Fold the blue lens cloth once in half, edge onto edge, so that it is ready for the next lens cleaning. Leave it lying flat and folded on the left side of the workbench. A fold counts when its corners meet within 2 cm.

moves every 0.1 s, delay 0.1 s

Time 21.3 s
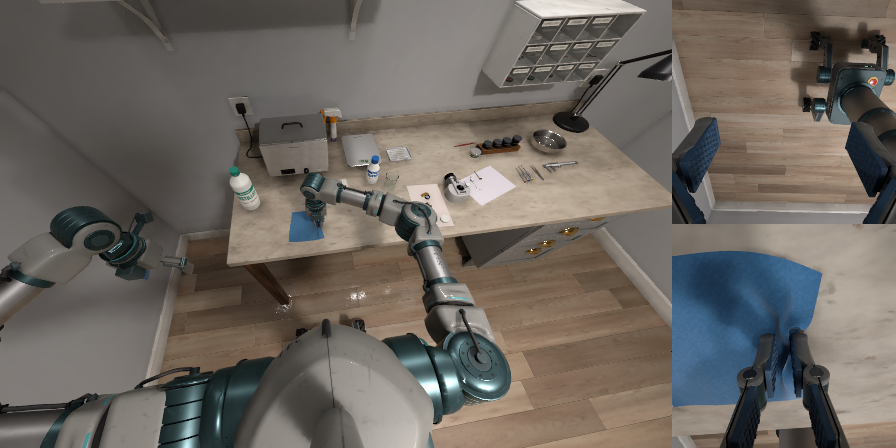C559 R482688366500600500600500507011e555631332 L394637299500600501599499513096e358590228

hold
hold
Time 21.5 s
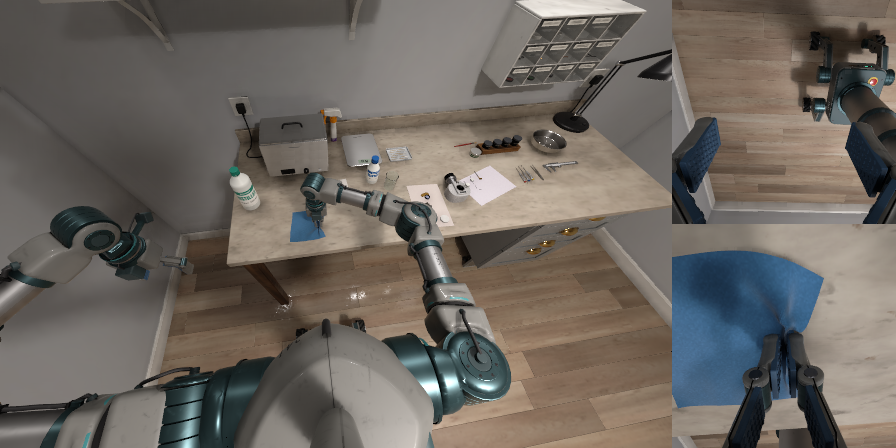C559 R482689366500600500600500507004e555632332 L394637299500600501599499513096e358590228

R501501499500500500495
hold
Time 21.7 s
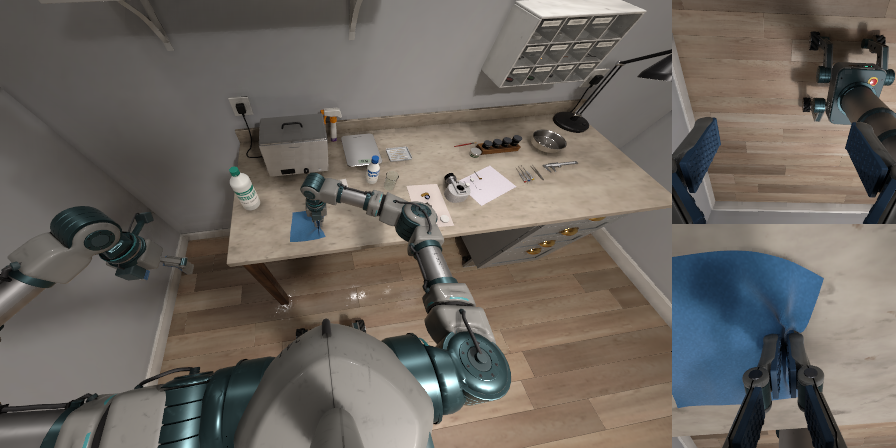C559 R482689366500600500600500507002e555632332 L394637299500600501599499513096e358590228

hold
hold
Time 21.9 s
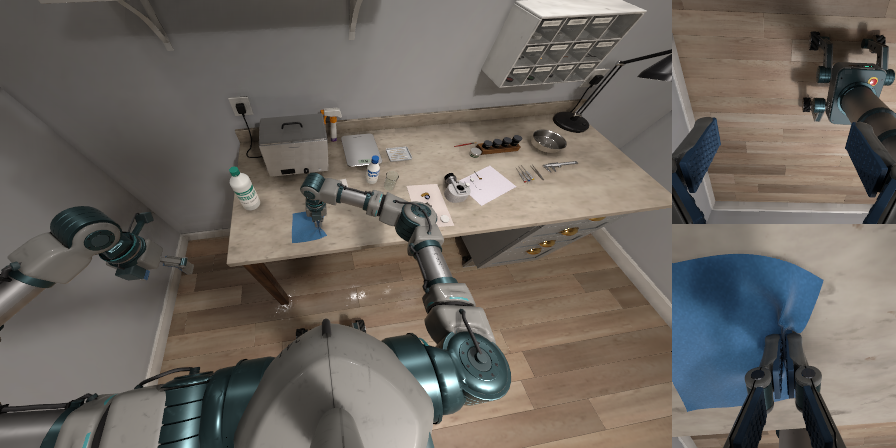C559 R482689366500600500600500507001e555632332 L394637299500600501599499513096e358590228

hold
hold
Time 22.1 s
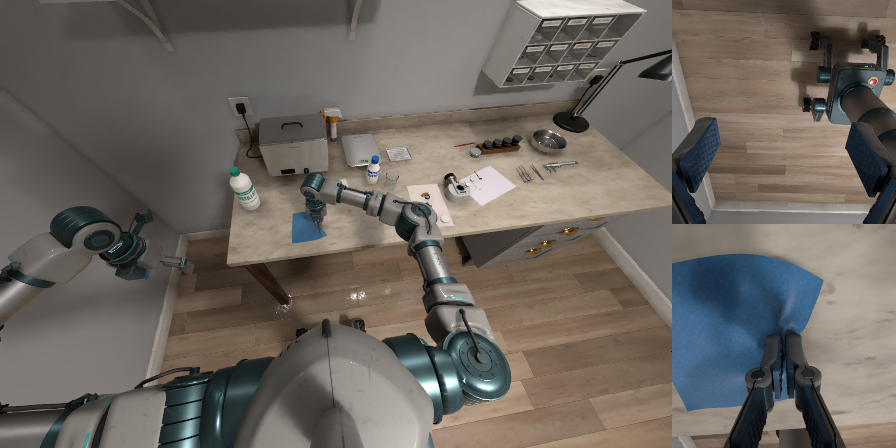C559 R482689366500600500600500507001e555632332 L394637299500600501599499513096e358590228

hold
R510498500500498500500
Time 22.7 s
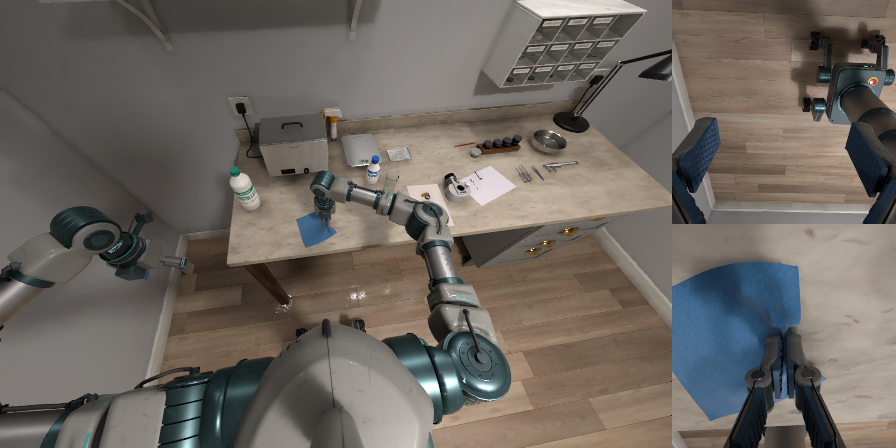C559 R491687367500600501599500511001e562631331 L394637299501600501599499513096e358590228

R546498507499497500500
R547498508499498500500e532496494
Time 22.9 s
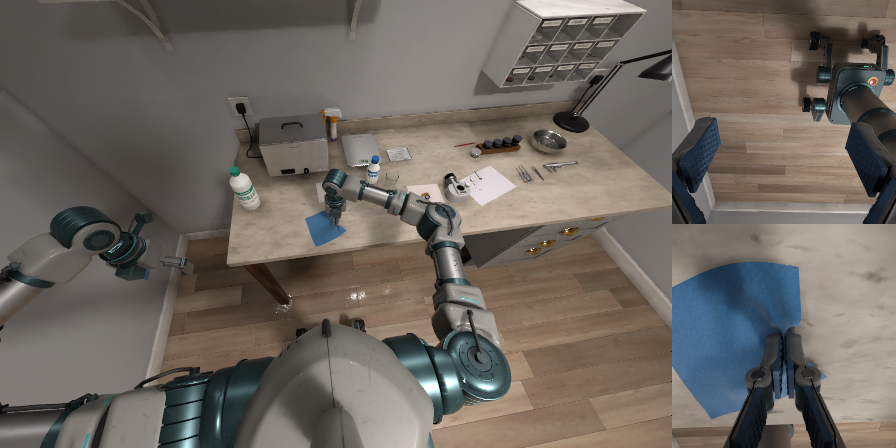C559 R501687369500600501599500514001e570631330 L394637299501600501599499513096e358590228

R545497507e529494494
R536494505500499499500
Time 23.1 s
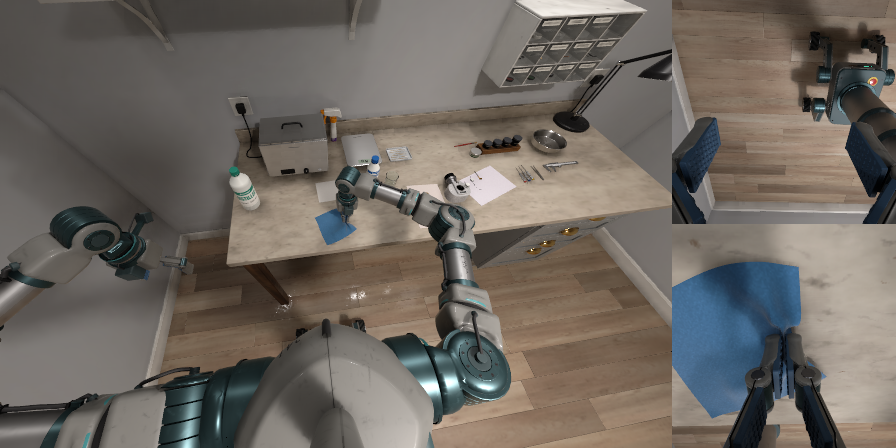C559 R511686370500600500599500515001e578630329 L394637299501600501599499513096e358590227

R525492503500499498500
R512488501501499492500
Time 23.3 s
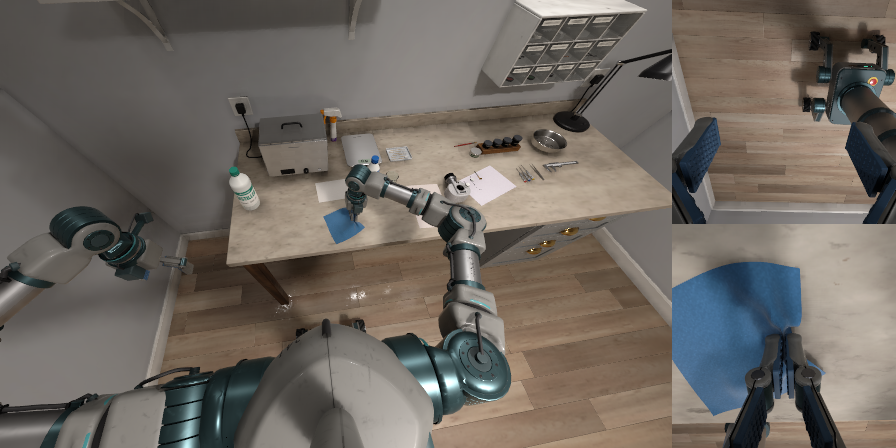C559 R518685371500600500599500516001e584629327 L393637299500600501599499513096e357590227

R500484499503500485500
R492483498503500481500
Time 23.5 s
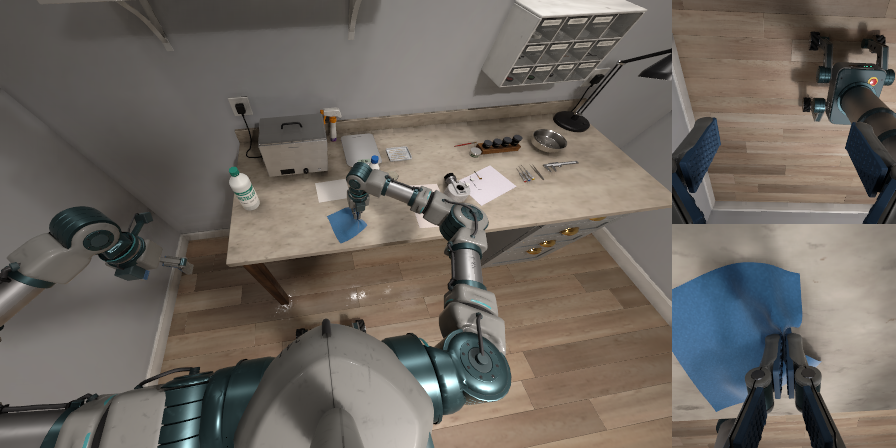C559 R519683372508600501598492516001e584628327 L393637299500600501599500513096e357590227

R488484497503500481500
R486487496504500481500e458479510
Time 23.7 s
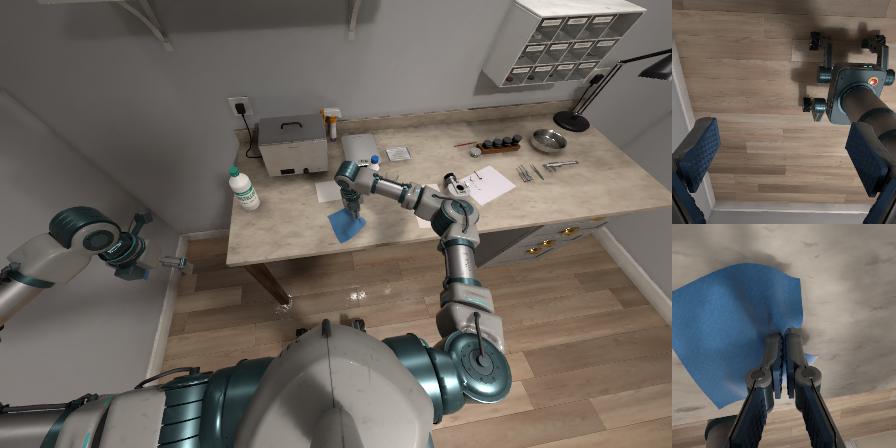C559 R517679371522598503596478516001e577624330 L393637299500600501599500513096e357590227

R486491496504500481500e455473508
R487494497503500482500e453475505
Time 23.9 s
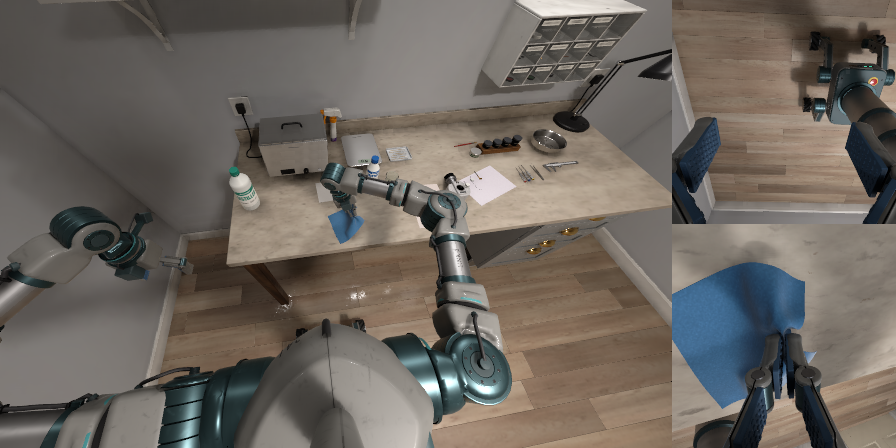C559 R514677371536593506592464515001e569620332 L393637299500600501599499513096e357590227

R486499496503500482500e451482501
R486502496503500482500e446486498
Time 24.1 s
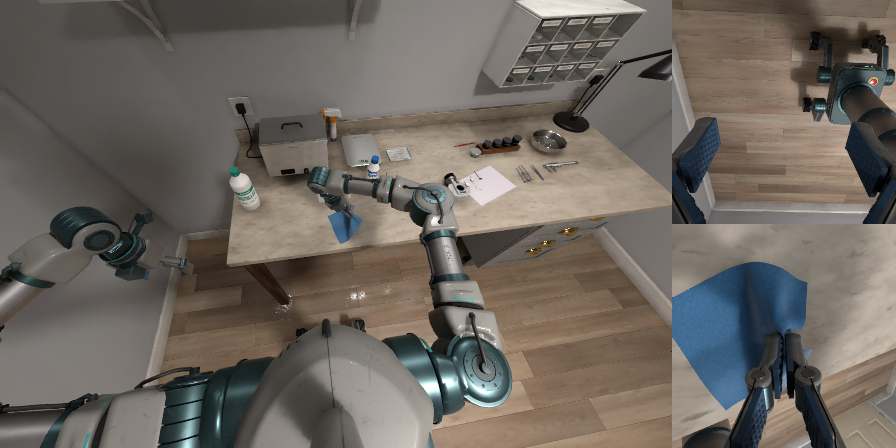C559 R511677370548587507586451514001e560614333 L393637299500600501599500513096e358590228

R487503496503500483500e448489494
R492501497503500490500
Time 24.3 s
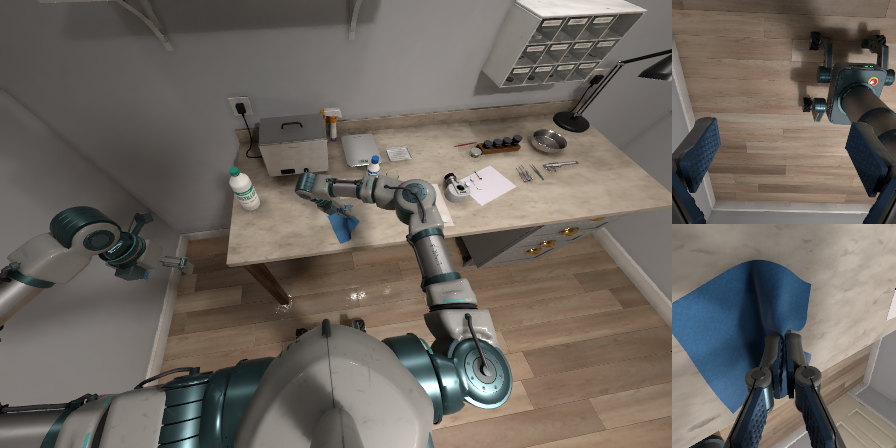C559 R508678370560579509578439513001e548611333 L394637299500600501599500513096e358590227

R498499499502500497500
hold
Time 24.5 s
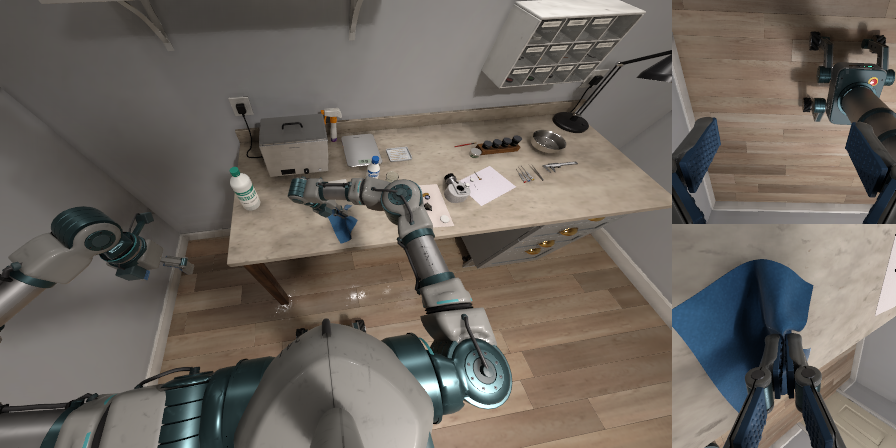C559 R507678370565575511574434512001e541610332 L394637299501600501599499513096e358590228

R503499499
hold
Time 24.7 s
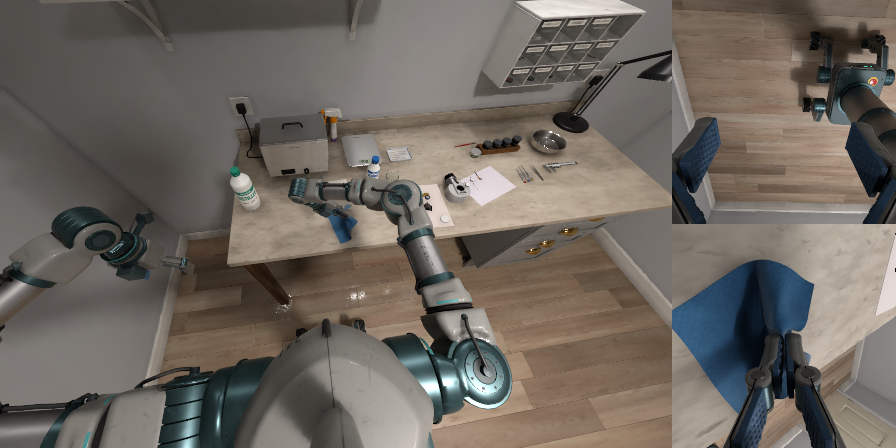C559 R507679370565575511575434512001e541610332 L394637299500600501599499513096e358590228

hold
hold
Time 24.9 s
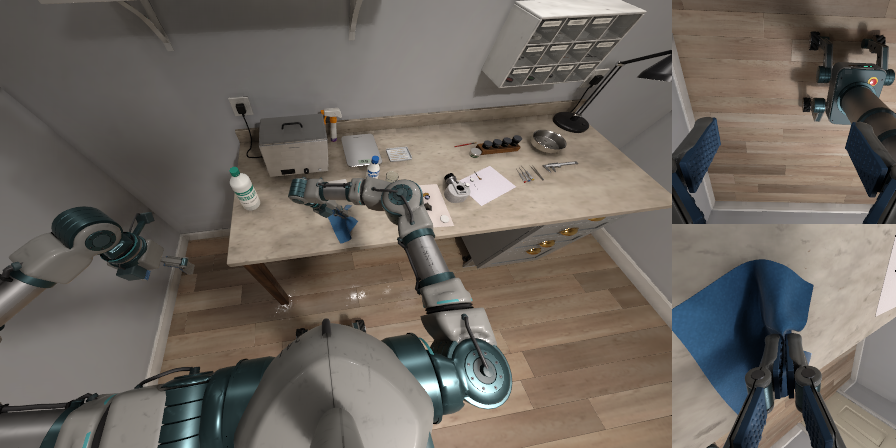C559 R507679370565576511575434512001e541610332 L394637299500600501599500513096e358590228

R498502493501495496500e488498498
R496506488502490493500e484493496
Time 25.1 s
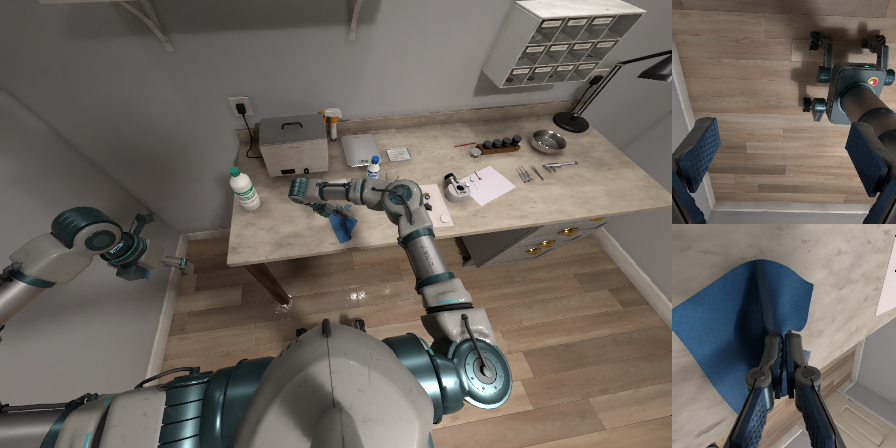C559 R507679370565575511574434512001e541610332 L394637299500600501599499513096e358590228

R495506486502488492500e483495496
R495506487502489492500
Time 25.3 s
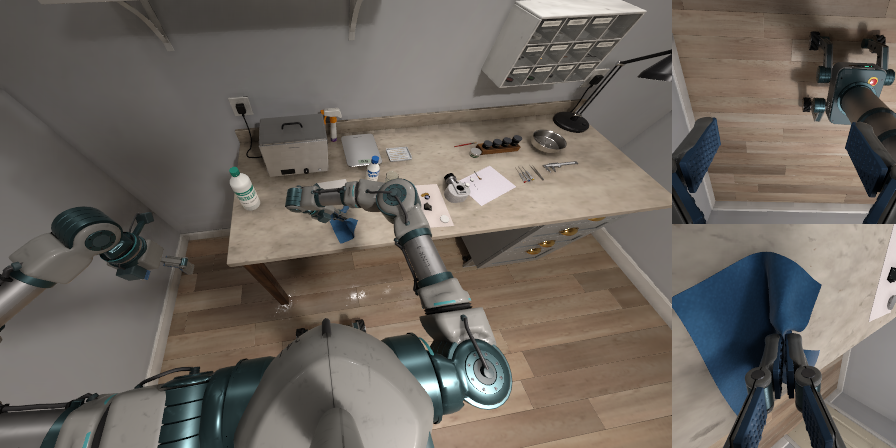C559 R505681367568571519568429518001e538609331 L394637299500600501599500513096e358590228

R495507489502492492500
R495507492502495493500
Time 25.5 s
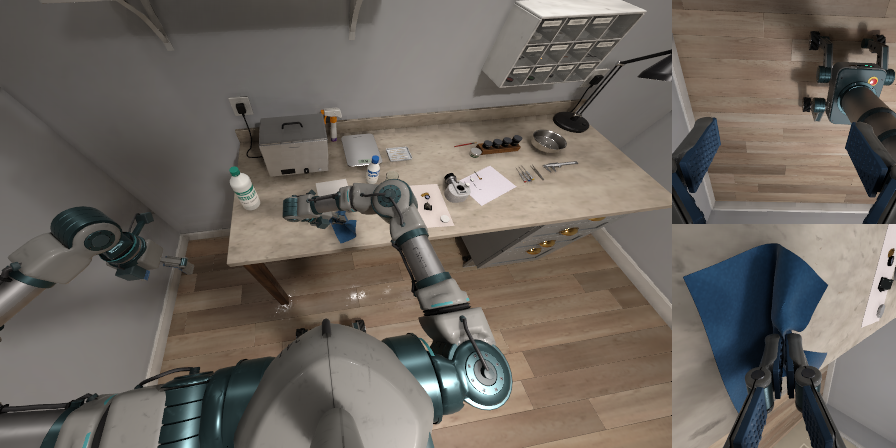C559 R504682364571566525562425522001e535608331 L394637299501600501599499513096e358590228

R495508494502497494500
R496507495502499495500
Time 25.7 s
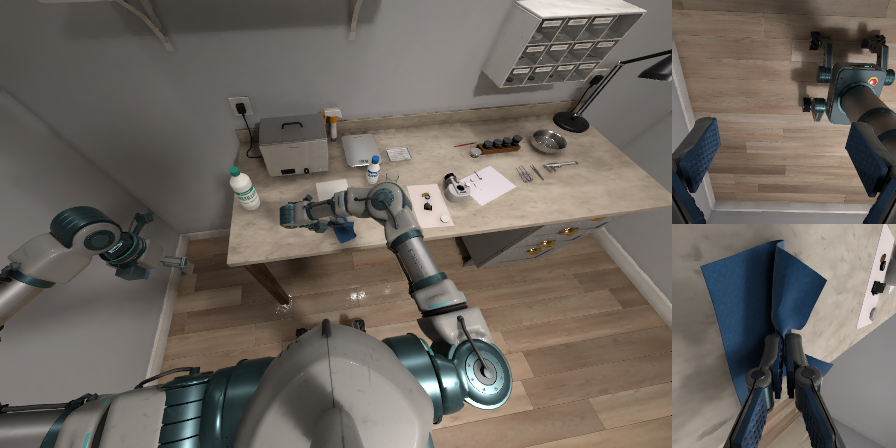C559 R503684363573562528558422523001e532609330 L394637299500600501599499513096e358590228

R498504497
R500500499
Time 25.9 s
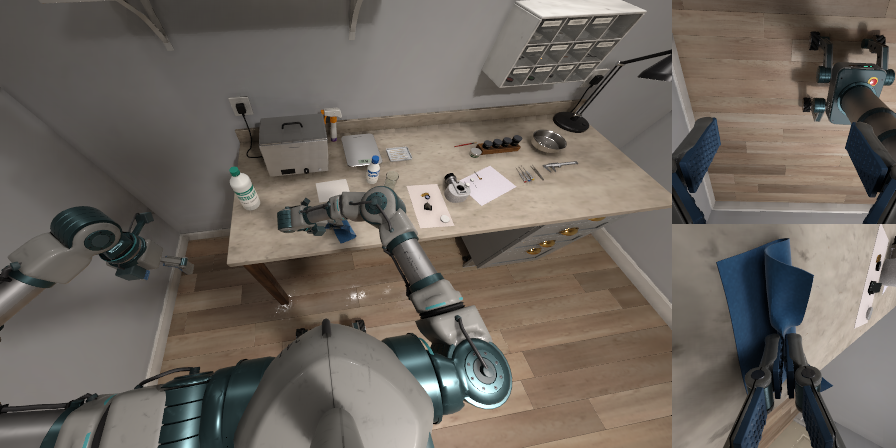C559 R502686362575559529555419522001e529612329 L394637299500600501599499513096e358590228

hold
hold
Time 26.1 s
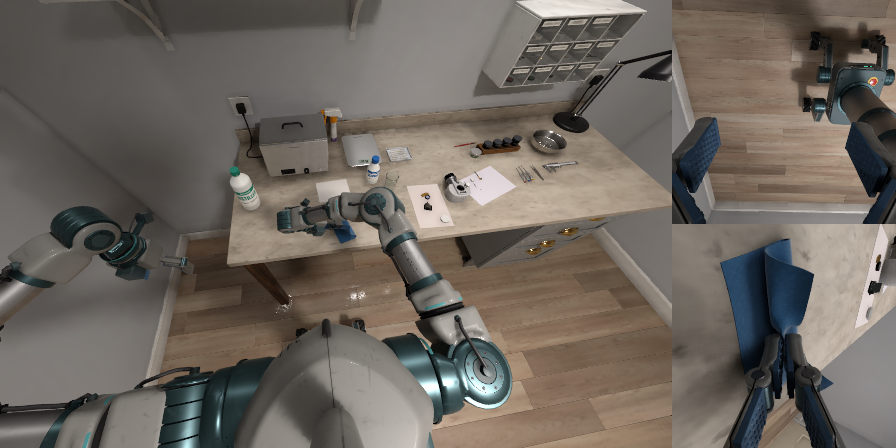C559 R502686362575559529555419522001e528612329 L394637299500600501599499513096e358590228

R501499499500500500516
hold
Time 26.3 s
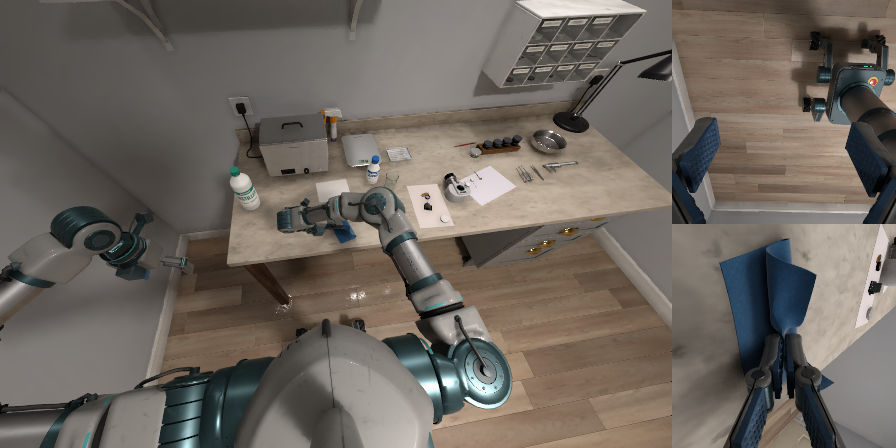C559 R502686362575559529555419522001e528612329 L394637299500600501599499513096e358590228

hold
hold
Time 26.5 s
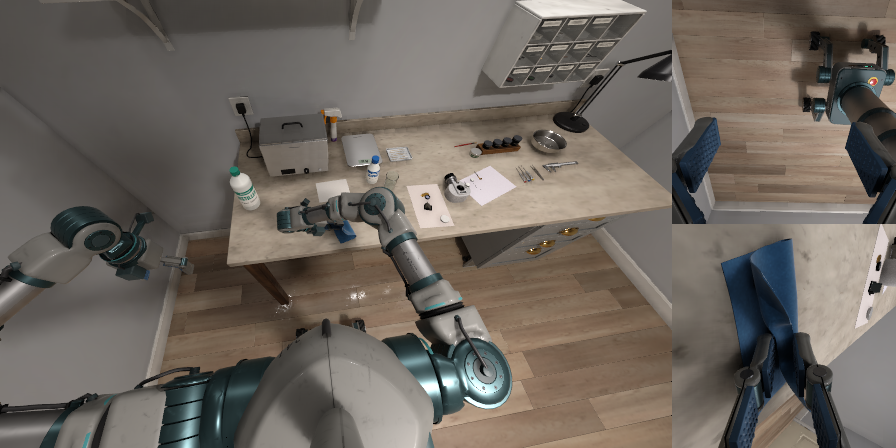C559 R502686362575559529555419522018e528612329 L394637299500600501599499513096e358590228

R501497498
R497490496498500504500
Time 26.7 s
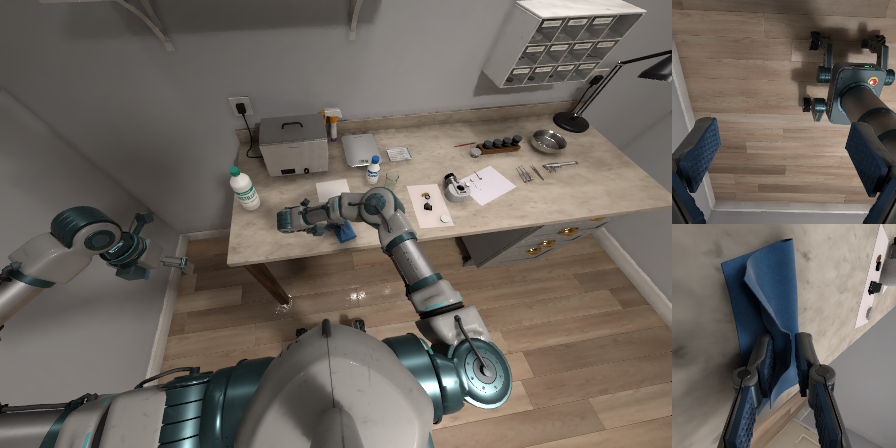C559 R502686362575559529555419522017e528612329 L394637299500600501599499513096e358590228

R494481493497500509540
R496475490495500513540
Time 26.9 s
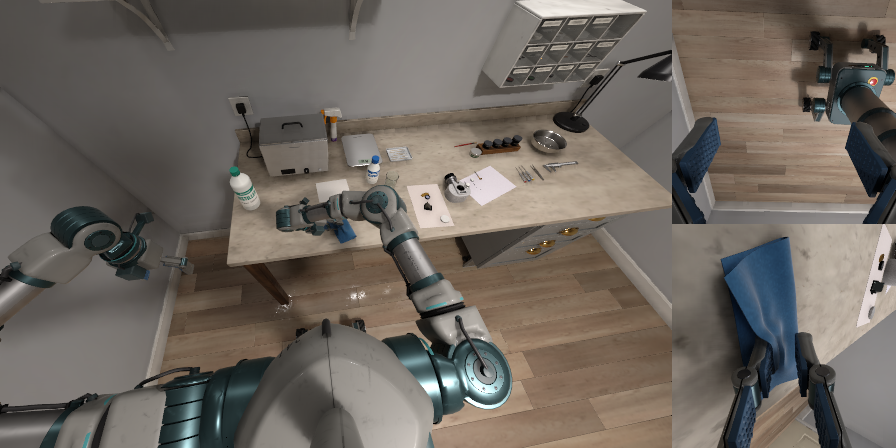C559 R500683361573563528558422523017e529611329 L394637299501600501599499513096e358590228

R501472487494500515540
R505468485494500516540e536474504
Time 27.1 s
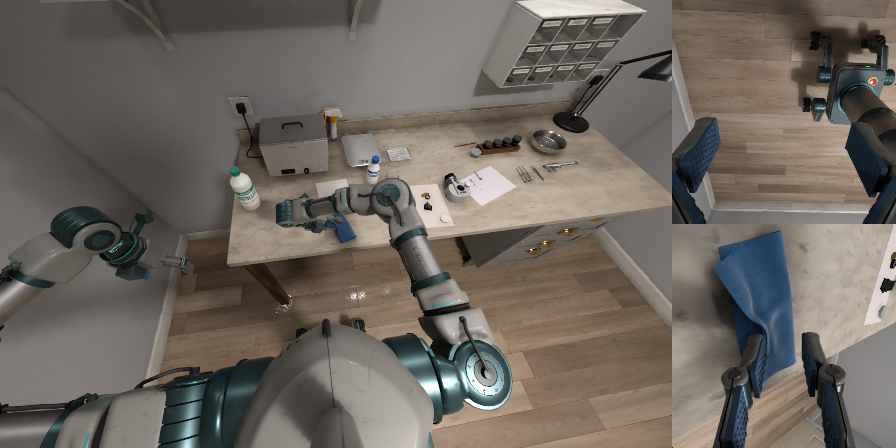C559 R499678359566571526566430526037e534606330 L394637299501600501599499513096e358590228

R508467483493500517538e540474502
R509466482492500517500
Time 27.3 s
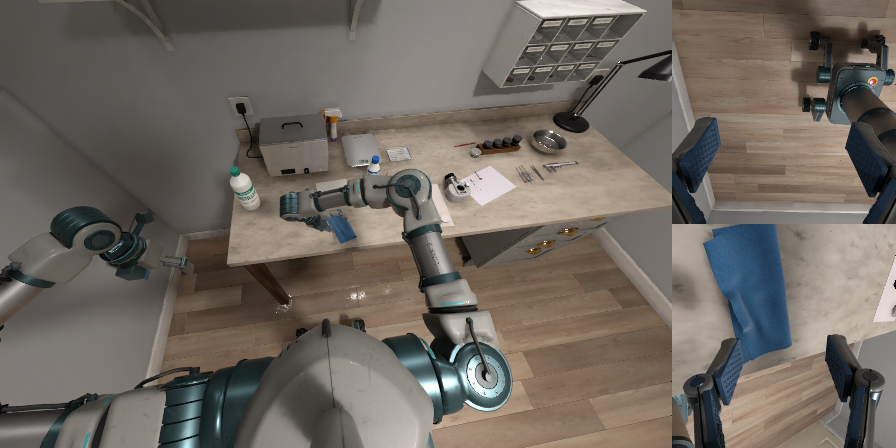C559 R500671356556580523574440529076e542600331 L394637299501600501599499513096e358590228

R509466483492500517500
R509465483492500517500
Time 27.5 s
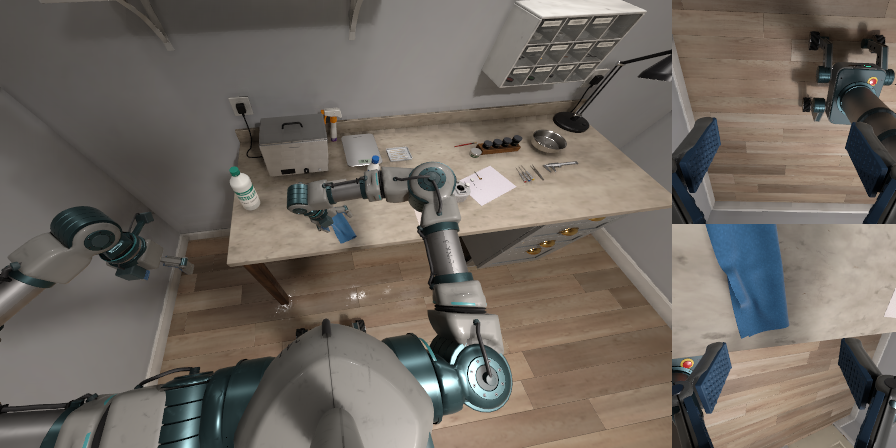C559 R502664352545587519581451533084e552595331 L394637299501600501599499513096e358590228

R509467483493501516500
R506479488495501511500
